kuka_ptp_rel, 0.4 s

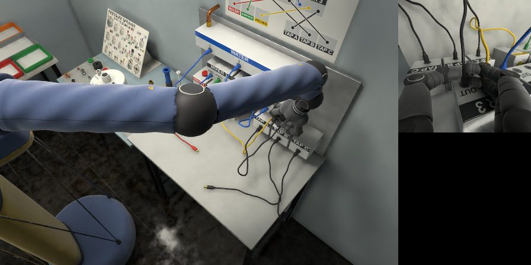R joints 83 45 -104 43 -66 30 2, 942 -593 1019, 11 34 -94, -3 94 33, 6, tips 0 -17 158, 15 9 159, -15 16 160. Torso joints 929. Base. Camera 255 -969 1961, 35 49 -80, 76 -64 -6

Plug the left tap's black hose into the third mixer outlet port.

PTP_REL {A1 0.06, A2 0.87, A3 0.45, A4 1.51, A5 0.06, A6 -0.71, A7 0.47}
GRIP(0.0)
SET_base({forward 0.1, left 0.0, turn_left 0.05})
